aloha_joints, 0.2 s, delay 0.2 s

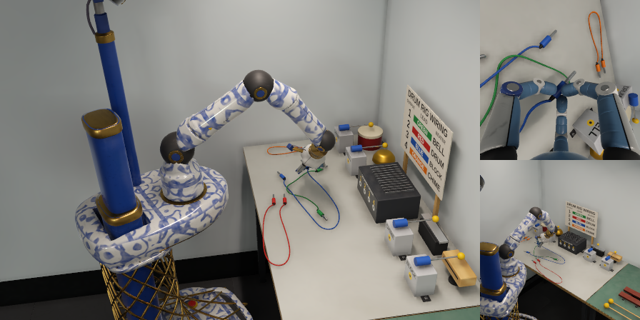R joints 31 47 10 97 -138 -51 111, 549 -40 85, 16 61 -77, 94 13 30, 11, tips 0 -14 133, 10 6 132, -11 10 133. Torso joints 536. Base. Camera -484 -1413 1188, 41 75 -53, 86 -51 -6
[0.539, 0.826, 0.176, 1.701, -2.405, -0.892, 1.942, 0.08, 0.000, -0.014, 0.133, 0.010, 0.006, 0.132, -0.011, 0.010, 0.133, 0.536, 0.000, 0.000, 0.000]

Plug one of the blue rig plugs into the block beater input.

[0.677, 0.739, 0.117, 1.700, -2.346, -0.947, 2.007, 0.06, 0.000, -0.013, 0.132, 0.010, 0.006, 0.132, -0.010, 0.007, 0.132, 0.536, 0.000, 0.000, 0.000]
